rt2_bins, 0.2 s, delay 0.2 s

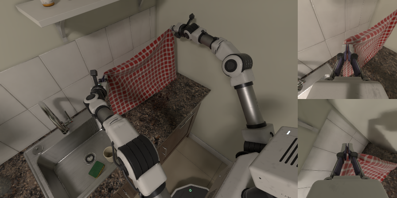R 825 -579 1362, 87 -37 -31, -48 -55 -68, 3. L 828 -14 1302, 71 -67 -22, -69 -73 0, 3. Camera 232 248 1835, 46 -45 -76, -72 -69 -3

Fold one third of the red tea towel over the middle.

0 129 128 132 128 126 129 239 128 128 132 128 126 129 255
